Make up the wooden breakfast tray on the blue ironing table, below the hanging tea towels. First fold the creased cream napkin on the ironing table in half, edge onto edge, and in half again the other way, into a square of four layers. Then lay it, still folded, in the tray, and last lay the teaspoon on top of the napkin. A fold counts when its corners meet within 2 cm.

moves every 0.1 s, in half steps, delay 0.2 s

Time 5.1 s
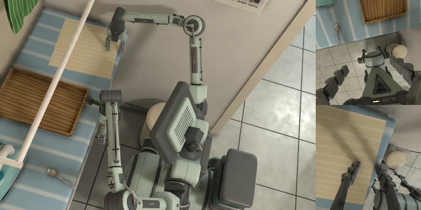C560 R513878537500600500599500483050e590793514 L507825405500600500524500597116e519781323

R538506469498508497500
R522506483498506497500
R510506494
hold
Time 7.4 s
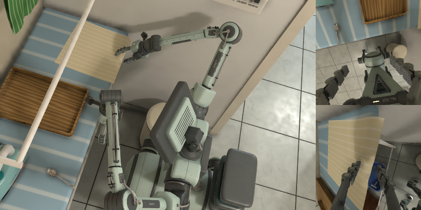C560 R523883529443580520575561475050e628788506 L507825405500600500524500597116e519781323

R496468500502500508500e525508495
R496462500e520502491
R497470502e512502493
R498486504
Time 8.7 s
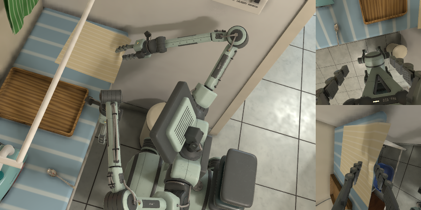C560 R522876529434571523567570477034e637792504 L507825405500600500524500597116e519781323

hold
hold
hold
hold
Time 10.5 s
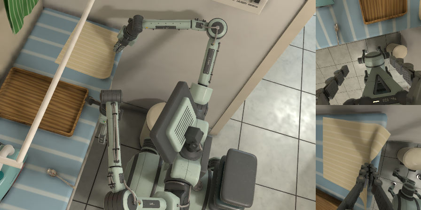C560 R514871532474596510591528469001e613795516 L507825405500600500524500597116e519781323

R446494519491500473500
R452494516493500479500
R463496512496500484500e425522494
R482498508
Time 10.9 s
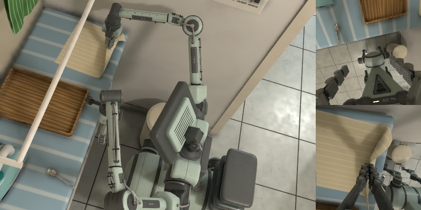C560 R503869536499600501595502468001e585793514 L507825405500600500524500597116e519781323

hold
R500500500
hold
R499500503500500500500
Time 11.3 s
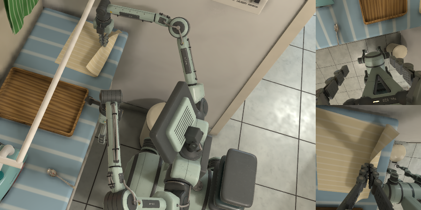C560 R498868537506600498594494468001e575796513 L507825405500600500524500597116e519781323

hold
R500500500
hold
hold
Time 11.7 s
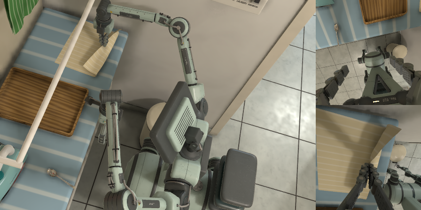C560 R498868538506600498594494468001e575796513 L507825405500600500524500597116e519781323

hold
hold
hold
hold
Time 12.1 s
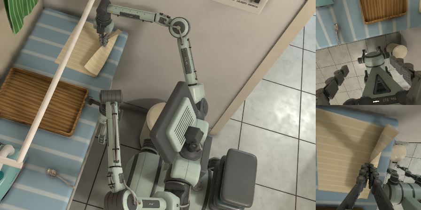C560 R498868538505600499594494468001e575796513 L507825405500600500524500597116e519781323

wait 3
R479500507e478514501
R455498514e452528500
R444500518e437530490
R440500520e435530482
R440500520501500506500e438528484
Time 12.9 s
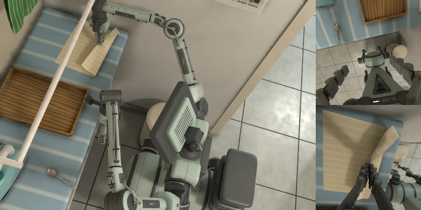C560 R492868540506600498594494468001e570799513 L507825405500600500524500597116e519781323

R440504520504500511500
R438508521506500515500
R438510521508500518500
R445514520509500520500
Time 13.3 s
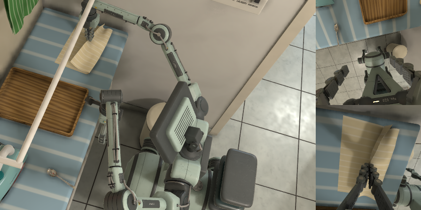C560 R479868544501600500595499468001e557806509 L507825405500600500524500597116e519781323

R453516518506500519500
R458518515504500516500
R461522513505500513500
R467522512505500513500
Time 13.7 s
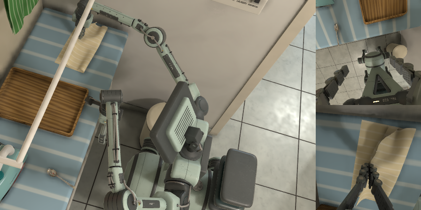C560 R467872548488599504594513468001e551810508 L507825405500600500524500597116e519781323

R474520510504500511500
R485512506
R494504501
R498500501501500502500
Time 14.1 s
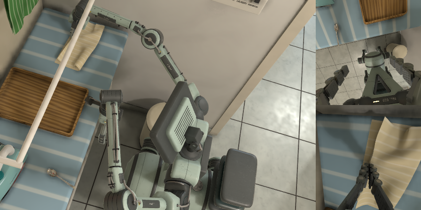C560 R461876550480598507592521468001e549814508 L507825405500600500524500597116e519781323

R500498500
hold
hold
hold
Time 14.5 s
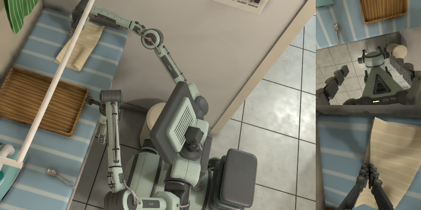C560 R460876550479598507592522468001e549814508 L507825405500600500524500597116e519781323

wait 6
R500500500500500500529
hold
hold
hold
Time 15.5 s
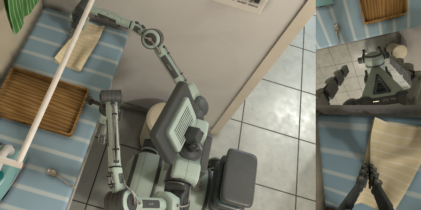C560 R460876550479598507592522468001e549814508 L507825405500600500524500597116e519781323

hold
hold
R502488499
R507466496
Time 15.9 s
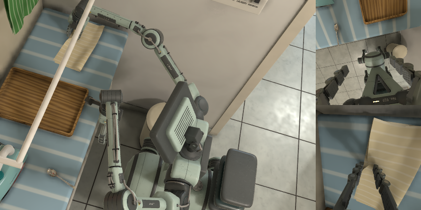C560 R460876550479598507592522468030e549814508 L507825405500600500524500597116e519781323

R511452491500502500520
R510452485500504500500
R506464483497514499500
R502480483495526498500
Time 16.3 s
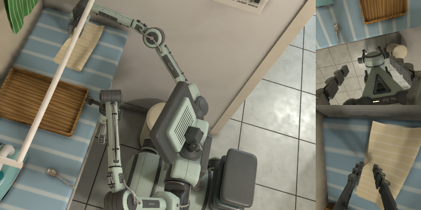C560 R462870549479598508592522468030e551810508 L507825405500600500524500597116e519781323

R499492482495532498500
R499494482495534498500
R501494481495534498500
R499498478495534498500e502500499
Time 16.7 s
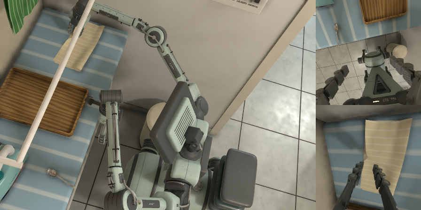C560 R462865546481598508585520452030e552806506 L507825405500600500524500597116e519781323

R498500476495536498500e502504503
R497502479493536499500e500502500
R499500478493534499500e499502498
R498500476495534498500e496504498
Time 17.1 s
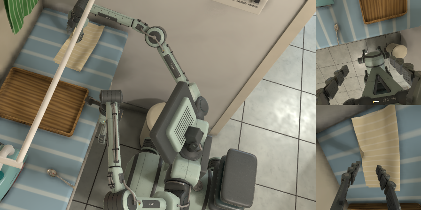C560 R462864541484598509570517430050e551805505 L507825405500600500524500597116e519781323

R498500476495534498500e497504499
R498500476495534498500e497504499
R499498478496534500500e499504503
R496498477494534501500e498504501
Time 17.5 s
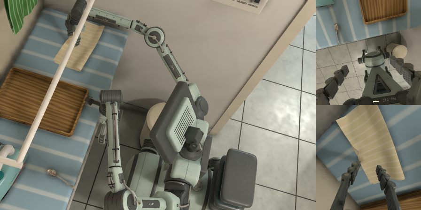C560 R462864536487599508549513414050e551806505 L506825405500600500524500597116e519781323

R498500476493536499500e495506498
R498502476495536498500e493506499
R498500476495534498500e493506499
R498500476495534498500e496506500
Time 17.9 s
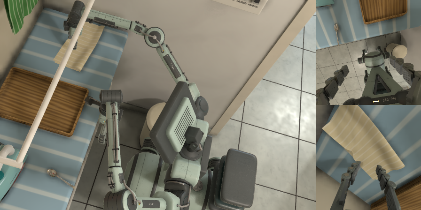C560 R461864531489599507524509403050e550807505 L507825405500600500524500597116e519781323

R498500476495534498500e496508500
R498502476493534499500e496508500
R499504478493534499500e496508500
R497504479495534498500e497508499
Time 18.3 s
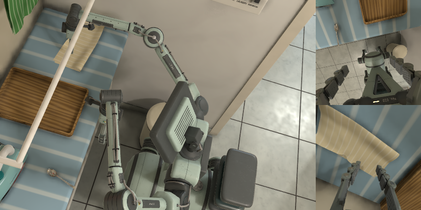C560 R461864525492600506497505400050e549808505 L507825405500600500524500597116e519781323

R496508468495530498500e496502498
R495518450496520500500e500498500
R494524446498510501500e503498501
R497524454500504500500e501500502
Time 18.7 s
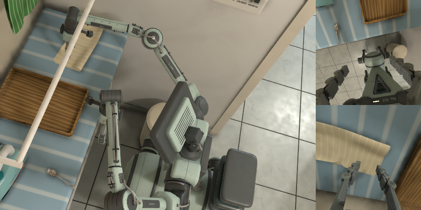C560 R460865519494600503472501404050e548809504 L507825405500600500524500597116e519781323

R498516469
R499508487
hold
hold
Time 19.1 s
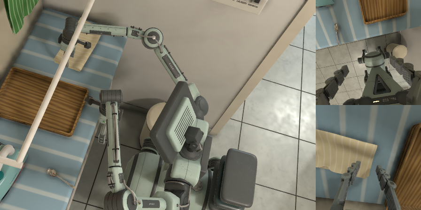C560 R459870510494600503467501405050e548809504 L507825405500600500524500597116e519781323

hold
R491518505501502502500
R483536510501506502500e487524501
R485536511501504502500
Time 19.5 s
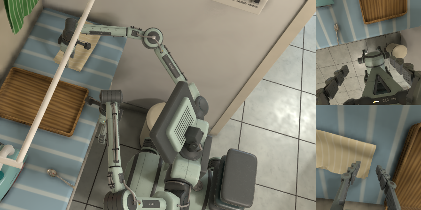C560 R459870509494600503467500405050e548809505 L507825405500600500524500597116e519781323

R492526507501502502500
R497518502
R500516500
R500510500
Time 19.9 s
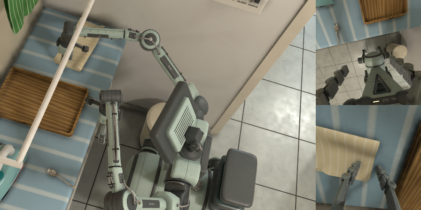C560 R456877511493600503465501406050e546813505 L507825405500600500524500597116e519781323

R502508499498498501500
R515508489498490497500
R529508479497482495500
R540508473496476493500
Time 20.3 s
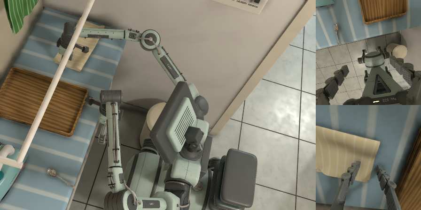C560 R457878511492600504466501406051e546813505 L507825405500600500524500597116e519781323

R545508470496474493500
R548508471496472493500e532498523
R550508474496472493500e533502525
R552508475496472493500e534500524
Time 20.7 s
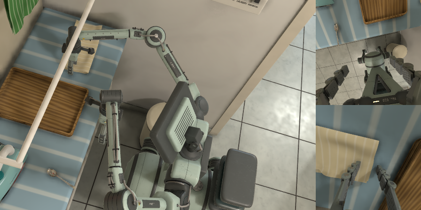C560 R465878505496600502484501401051e551811508 L507825405500600500524500597116e519781323

R553508477497472495500e536498523
R554508481497472495500e539502524
R556508485497472495500
R557508486498472497500
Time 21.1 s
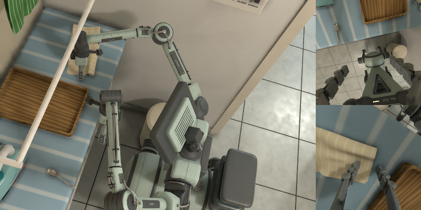C560 R476878500499600501506501400051e559810513 L507825405500600500524500597116e519781323

R556508489496472498500
R556508493496472498500
R558508497498472497500
R559508499498472497500
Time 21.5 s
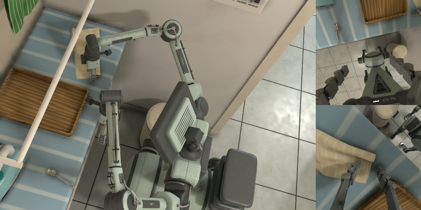C560 R487878497499600501527501404051e568810518 L507825405500600500524500597116e519781323

R558506501498472497500e546522524
R559506506498472497500e546526524
R558506509498474497500e547524522
R557506511498474497500e548526519
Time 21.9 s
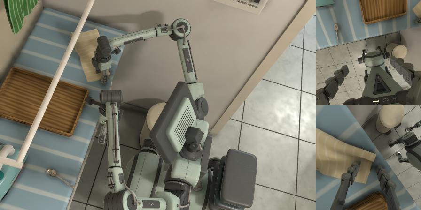C560 R499878497499600501547502412051e579813523 L507825405500600500524500597116e519781323

R555506512498472497500
R548506512498476497500
R535506510498482497500
R521506504
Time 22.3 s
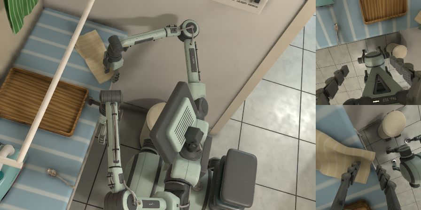C560 R511878499499600501564502423051e590818528 L507825405500600500524500597116e519781323

hold
hold
hold
hold
hold
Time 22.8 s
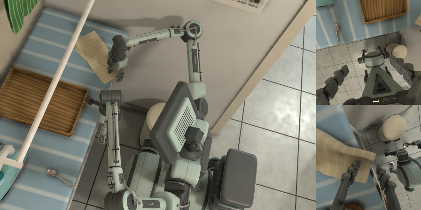C560 R514878500499600501568501426051e594821529 L507825405500600500524500597116e519781323

R503506498499508498500
R504506495502514499500
R503506494513512502500
R503508494526506506500
R502508496531504510500
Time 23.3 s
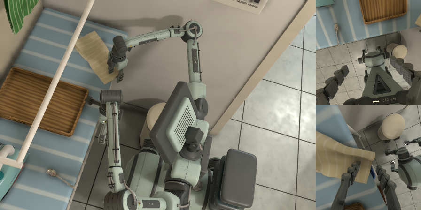C560 R514878499499600502564502423051e594820529 L507825405500600500524500597116e519781323

R501510497532504512500
R499510498532504512500
R500510500532504512500e477486492
R500512500532504512500
